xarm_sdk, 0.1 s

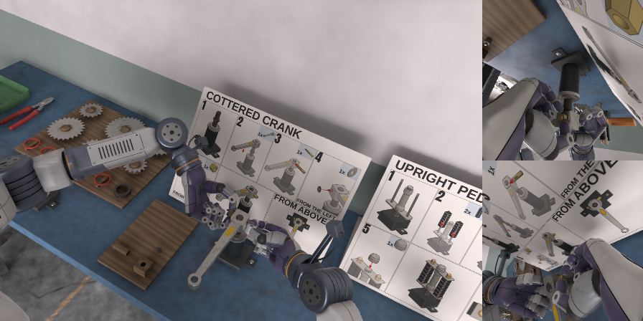R 565 -34 124, -2 100 0, 77 1 -64, 0, tips 18 35 106, 19 55 108, 6 45 62, -10 43 56, -22 42 51. L 563 -5 128, -3 -100 -2, 47 -3 88, 6, tips 18 -32 106, 18 -62 107, 7 -43 74, -10 -40 66, -21 -39 59. Base. Camera 109 -196 775, 66 28 -70, 48 -87 10
right.set_servo_cartesian([564.6, -33.6, 124.4, -90.0, -50.0, 1.1])
right.set_gripper_position(0)
right.move_thumb(17.8, 34.9, 106.2)
right.move_index(19.2, 55.0, 108.1)
right.move_middle(6.1, 45.0, 62.3)
right.move_ring(-9.8, 42.6, 55.8)
right.move_little(-21.9, 41.8, 51.2)
left.set_servo_cartesian([563.1, -5.2, 128.3, 91.2, 27.8, -1.2])
left.set_gripper_position(56)
left.move_thumb(17.7, -31.6, 106.0)
left.move_index(17.8, -62.4, 107.3)
left.move_middle(6.6, -43.3, 74.1)
left.move_ring(-9.6, -39.9, 65.7)
left.move_little(-20.9, -38.9, 59.1)
base.move(0.0, 0.0, 0.0)

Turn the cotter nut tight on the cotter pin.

right.set_servo_cartesian([564.0, -33.7, 124.7, -90.0, -50.0, 1.1])
right.move_thumb(20.2, 50.5, 97.7)
right.move_index(22.5, 40.4, 97.6)
right.move_middle(6.1, 44.7, 63.1)
right.move_ring(-10.0, 42.1, 56.3)
right.move_little(-21.4, 41.3, 51.5)
left.set_servo_cartesian([561.8, -4.3, 128.2, 91.1, 20.5, -1.8])
left.move_thumb(17.7, -31.7, 106.0)
left.move_index(17.4, -62.2, 107.1)
left.move_middle(6.5, -43.6, 73.7)
left.move_ring(-9.6, -39.8, 65.1)
left.move_little(-20.7, -38.9, 59.2)
